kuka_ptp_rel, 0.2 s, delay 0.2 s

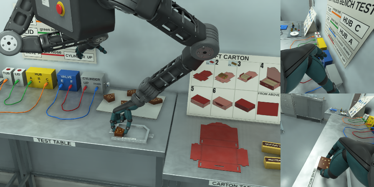R joints 56 24 -133 94 109 -32 -67, 106 -91 32, -34 -21 -91, -54 84 1, 23, tips 15 20 124, 14 71 125, 6 45 63, -10 43 56. L joints -44 2 -32 137 -66 -105 155, 213 240 253, 56 27 -78, 57 -81 13, 96, tips 15 12 123, 21 -106 124, 4 -106 125, -13 -107 122. Torso joints 629. Base. Camera -627 -1074 920, 57 65 -50, 76 -66 0

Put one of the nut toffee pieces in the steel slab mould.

R: PTP_REL {A1 -0.55, A2 0.50, A3 0.81, A4 0.12, A5 -1.04, A6 -0.57, A7 0.46}
R: GRIP(8.0)
L: PTP_REL {A1 0.00, A2 -0.01, A3 -0.04, A4 0.09, A5 -0.06, A6 -0.06, A7 -0.09}
